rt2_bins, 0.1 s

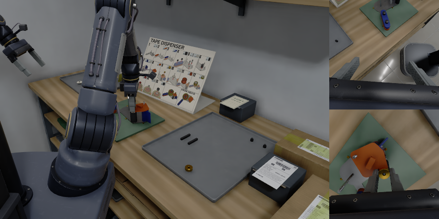R 459 -247 87, 0 0 -100, -100 -4 0, 24. L 538 172 225, -2 -57 -82, -100 4 0, 110. Base. Camera -522 -411 607, 88 3 -47, 3 -100 0

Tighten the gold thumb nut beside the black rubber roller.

0 128 128 129 128 128 106 228 128 128 128 128 128 128 0 128 128 128
